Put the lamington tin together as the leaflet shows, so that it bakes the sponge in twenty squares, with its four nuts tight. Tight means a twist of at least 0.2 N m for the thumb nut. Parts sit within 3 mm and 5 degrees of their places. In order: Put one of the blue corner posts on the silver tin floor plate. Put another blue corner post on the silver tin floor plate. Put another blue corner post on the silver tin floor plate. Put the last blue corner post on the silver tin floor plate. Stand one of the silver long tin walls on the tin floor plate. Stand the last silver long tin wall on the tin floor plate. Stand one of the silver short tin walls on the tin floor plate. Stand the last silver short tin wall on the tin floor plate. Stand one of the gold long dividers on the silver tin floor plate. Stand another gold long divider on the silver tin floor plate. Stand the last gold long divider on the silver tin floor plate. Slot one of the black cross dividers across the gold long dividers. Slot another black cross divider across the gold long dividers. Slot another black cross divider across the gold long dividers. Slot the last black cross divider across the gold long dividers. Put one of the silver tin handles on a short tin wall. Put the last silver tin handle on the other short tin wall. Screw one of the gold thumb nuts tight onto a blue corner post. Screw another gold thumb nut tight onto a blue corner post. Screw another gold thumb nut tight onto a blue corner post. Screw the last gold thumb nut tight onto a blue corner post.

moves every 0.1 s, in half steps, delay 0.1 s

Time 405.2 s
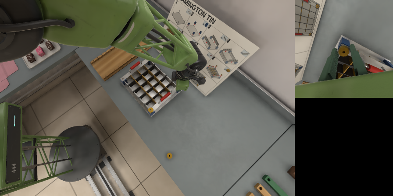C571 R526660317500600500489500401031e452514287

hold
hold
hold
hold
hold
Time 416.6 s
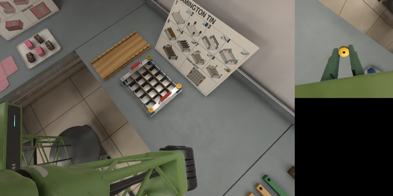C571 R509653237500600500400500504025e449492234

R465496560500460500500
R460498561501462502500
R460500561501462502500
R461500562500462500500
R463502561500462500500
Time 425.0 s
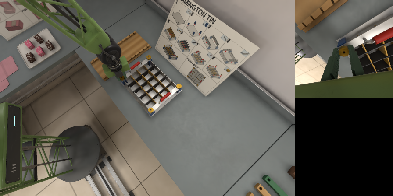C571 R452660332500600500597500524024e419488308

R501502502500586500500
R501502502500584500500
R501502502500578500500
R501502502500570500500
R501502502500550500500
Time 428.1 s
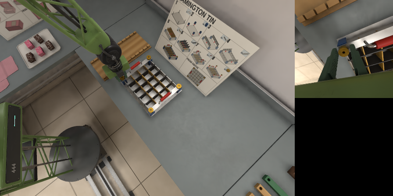C571 R452660331500600500576500565032e420488307

R500500500500416500500
R500500500500416500500
R500500500500418500500
R500500500500418500500
R500500500500418500500
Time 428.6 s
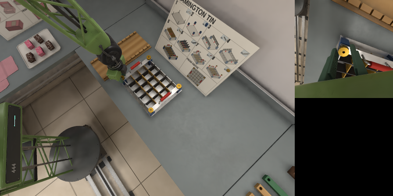C571 R452660331500600500517500599032e420488307

R500500500500418500500
R500500500500416500500
R500500500500416500500
R500500500500418500500
R500500500500418500500
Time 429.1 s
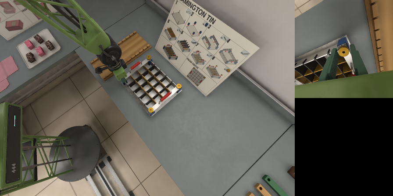C571 R452660332500600500437500578032e420488307

R500500500500418500500
R500500500500418500500
R500500500500416500500
R500500500500416500500
R500500500500418500500
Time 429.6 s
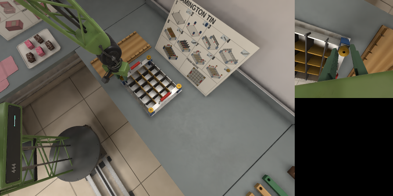C571 R452660332500600500401500511032e420488307

R500500500500418500500
R500500500500418500500
R500500500500418500500
R500500500500416500500
R500500500500416500500
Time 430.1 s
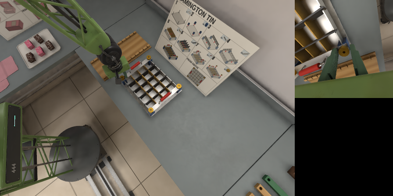C571 R452660332500600500421500439032e420488307

R500500500500418500500
R500500500500418500500
R500500500500418500500
R500500500500418500500
R500500500500416500500
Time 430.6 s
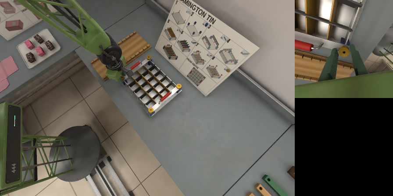C571 R452660331500600500477500403032e420488307

R500500500500422500500
R500500500500432500500
R500500500500450500500
R500500500500476500500
hold
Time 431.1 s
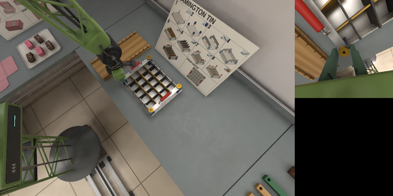C571 R452660331500600499537500407032e420488308

hold
R500500500500500500482
hold
hold
hold
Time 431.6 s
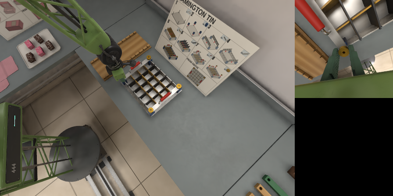C571 R452660331500600499537500407025e420488307

hold
hold
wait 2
R500500500500526500500
R500500500500552500500
R500500500500570500500
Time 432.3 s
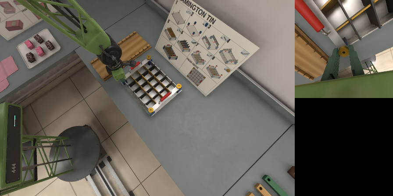C571 R452660331500600500525500403024e420488307

R500500500500578500500
R500500500500580500500
R500500500500580500500
R500500500500582500500
R500500500500582500500
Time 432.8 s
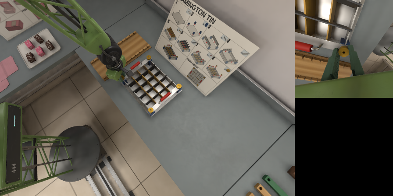C571 R452660331499600500455500411024e420488307

R500500500500580500500
R500500500500580500500
R500500500500582500500
R500500500500582500500
R500500500500582500500
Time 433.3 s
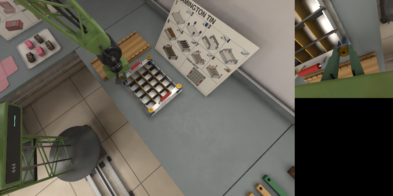C571 R452660332500600500406500467024e420488307

R500500500500580500500
R500500500500580500500
R500500500500582500500
R500500500500582500500
R500500500500580500500
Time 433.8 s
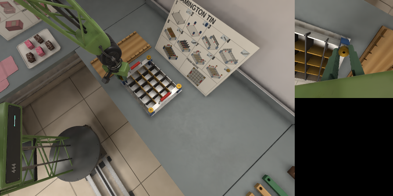C571 R452660332500600501406500533024e420488307

R500500500500580500500
R500500500500582500500
R500500500500582500500
R500500500500582500500
R500500500500582500500
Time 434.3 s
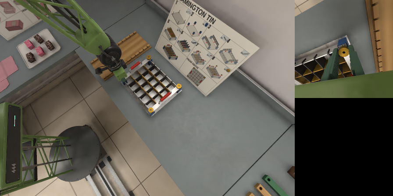C571 R452660332500600500461500592024e420488307

R500500500500582500500
R500500500500580500500
R500498500500580500500
R500498500500582500500
R500498500500582500500
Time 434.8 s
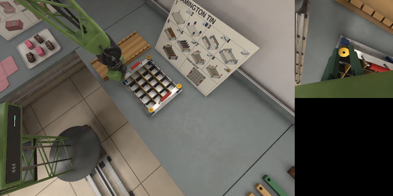C571 R452660331501600500534500594024e420488308

R500498500500582500500
R500498500500582500500
R500498500500584500500
R500498500500584500500
R500498500500584500500
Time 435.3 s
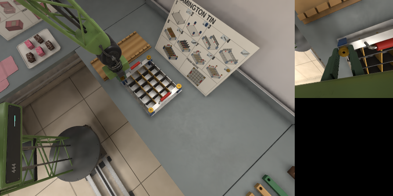C571 R452660331500600500590500543024e420489308

R500498500500584500500
R500498500500584500500
R500498500500584500500
R500498500500582500500
R500498500500574500500
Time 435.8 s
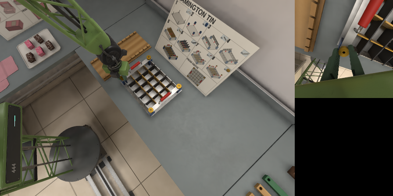C571 R452660331500600499595500467024e420489308

R500498500500558500500
R500498500500530500500
hold
hold
R500498500500500500500
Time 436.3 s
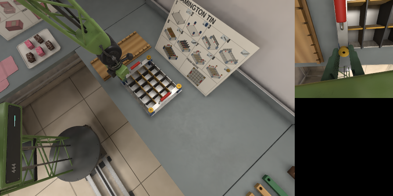C571 R452660331500600499578500438024e420489308

R500498500500500500515
R500498500500500500507
hold
hold
hold
R500500500500490500500
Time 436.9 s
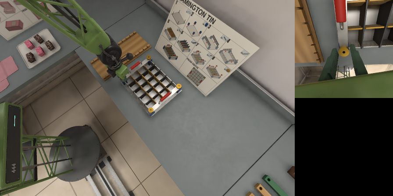C571 R452660331500600499578500438031e420488308

R500502500500474500500
R500502500500452500500
R500500500500430500500
R499498498500420500500
R499500498500418500500
